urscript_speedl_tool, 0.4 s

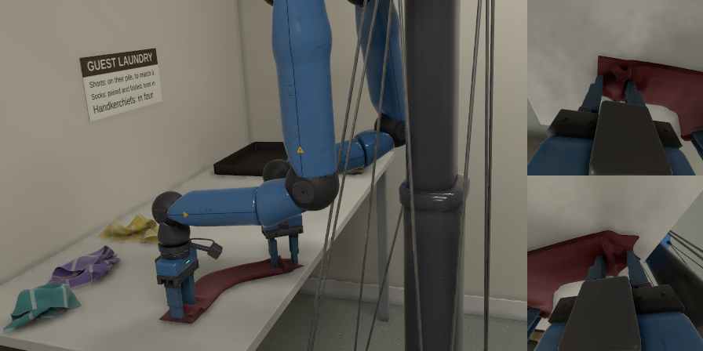R 7 580 1293, 0 100 0, 97 0 24, 42. L -221 580 1088, 0 100 0, 36 0 93, 42. Base. Camera 601, -2 27 96, 100 8 0

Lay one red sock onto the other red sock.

speedl(in_tool([0.000, 0.000, 0.006, 0.00, 0.00, 0.00]), a=5) # right
rq_move(142) # right
speedl(in_tool([0.001, 0.000, 0.015, 0.00, 0.00, 0.00]), a=5) # left
rq_move(140) # left
set_base([0.000, 0.000, 0.000])
